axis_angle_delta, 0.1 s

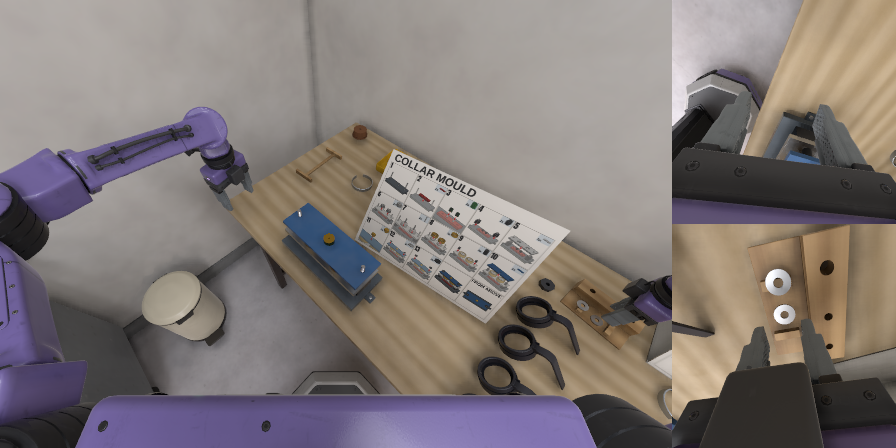R 308 -684 865, 0 0 -100, 57 -82 0, 36. L 586 264 982, 0 0 -100, 83 -55 0, 66. Base. Head 0 55. Camera 122 0 1513, 57 0 -82, 0 -100 0

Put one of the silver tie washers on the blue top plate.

right position: 0.1 0.0 -0.5; rotation: 0.27 -0.92 0.29 0.1
left position: 0.0 0.0 0.0
base: 0.0 0.0 0.0
